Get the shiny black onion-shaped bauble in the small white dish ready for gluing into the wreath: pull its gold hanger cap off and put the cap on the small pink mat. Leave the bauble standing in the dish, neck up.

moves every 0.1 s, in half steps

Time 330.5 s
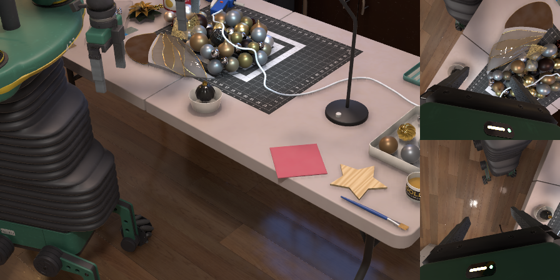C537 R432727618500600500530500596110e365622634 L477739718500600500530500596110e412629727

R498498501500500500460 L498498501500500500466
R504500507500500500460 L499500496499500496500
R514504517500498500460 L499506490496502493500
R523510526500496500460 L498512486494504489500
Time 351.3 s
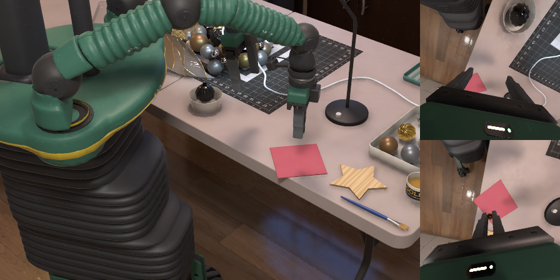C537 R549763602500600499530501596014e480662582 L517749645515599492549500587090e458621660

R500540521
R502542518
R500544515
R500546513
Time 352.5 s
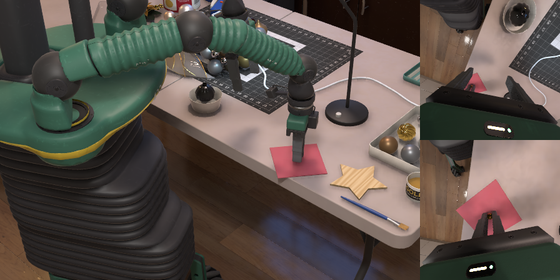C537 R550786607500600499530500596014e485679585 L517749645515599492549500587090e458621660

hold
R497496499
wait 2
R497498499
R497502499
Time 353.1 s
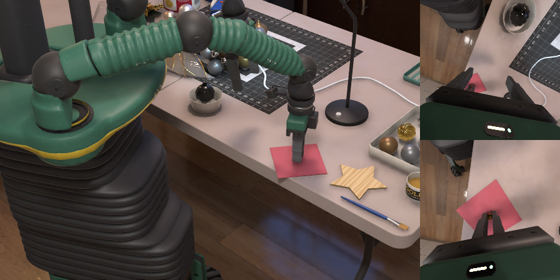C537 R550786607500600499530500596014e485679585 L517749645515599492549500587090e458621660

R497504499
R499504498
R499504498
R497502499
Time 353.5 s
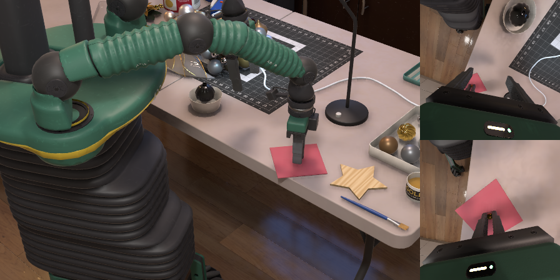C537 R550788607500600500530500596014e485680585 L517749645515599492549500587090e458621660

hold
R497502499
hold
hold
R497502499500500500522
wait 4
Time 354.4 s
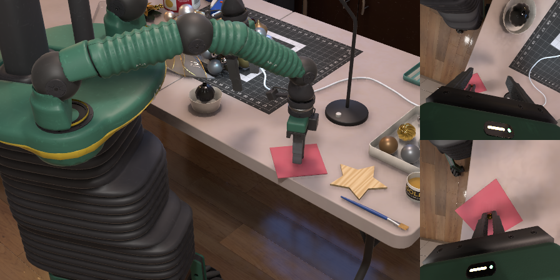C537 R550788607500600500530500596016e485680585 L517749645515599492549500587090e458621660

hold
hold
hold
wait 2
R496496501
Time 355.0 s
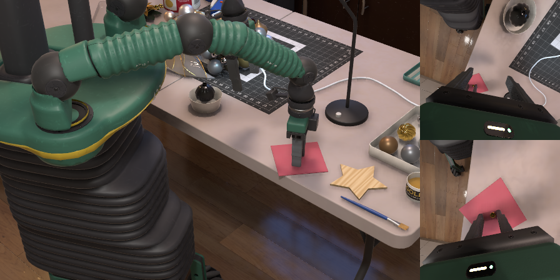C537 R550788607500600500530500596035e485680585 L517749645515599492549500587090e458621660

R496490501
R498480501
R499470498
R499460498
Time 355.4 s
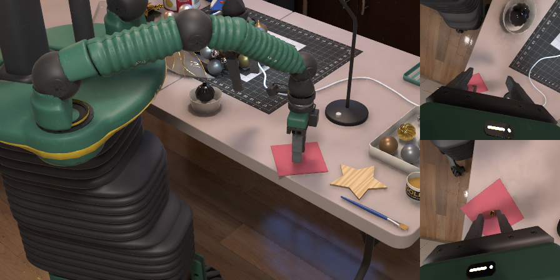C537 R550784607500600499530500596036e485678585 L517749645515599492549500587090e458621660

R498456501500500500534
R496452499
R493448498
R488446495
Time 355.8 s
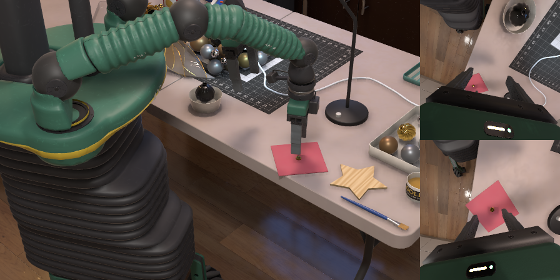C537 R549774607500600499529500596070e483671585 L517749645515599492549500587090e458621660

R482446491
R477446486
R472446484
R467450483
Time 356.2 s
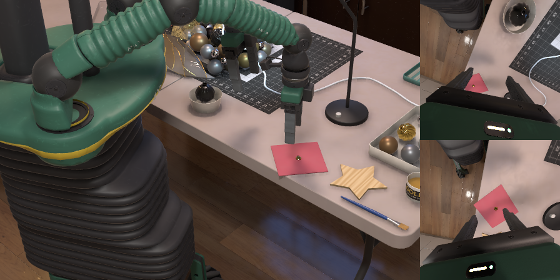C537 R545763604501600500530500596070e478660582 L517749645515599492549500587090e458621660

R467456483
R469462482
R472468484
R482480489
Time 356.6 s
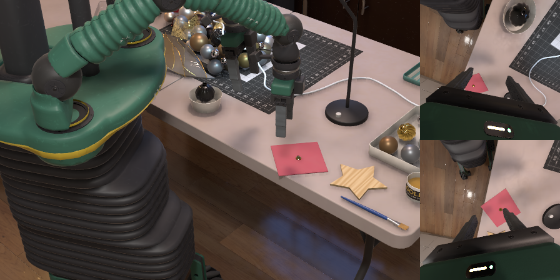C537 R539756601501600500529500596070e473651580 L517749645515599492549500587090e458621660

hold
hold
hold
hold
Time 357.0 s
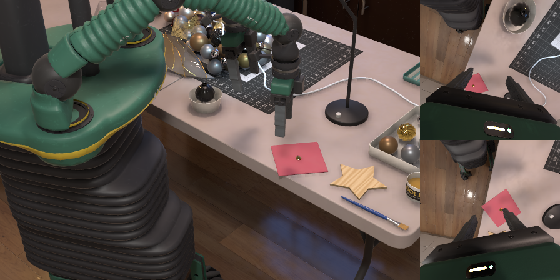C537 R539756601500600499530500596070e473650579 L517749645515599492549500587090e458621660

hold
hold
hold
hold
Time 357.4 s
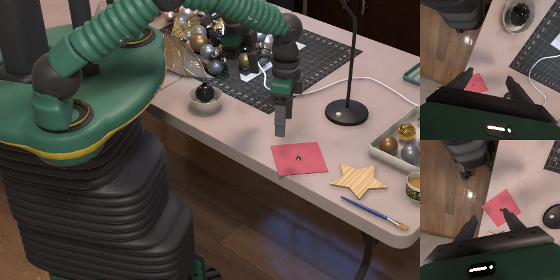C537 R539756601500600499530501596070e473650579 L517749645515599492549500587090e458621660

hold
hold
hold
hold
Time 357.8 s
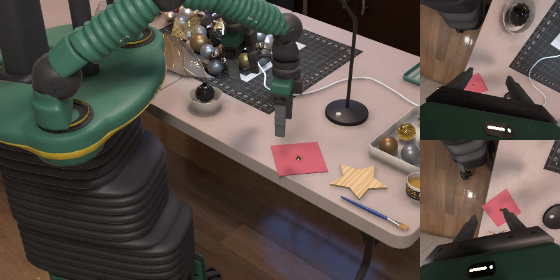C537 R539756601500600499530501596070e473651579 L517749645515599492549500587090e458621660

done
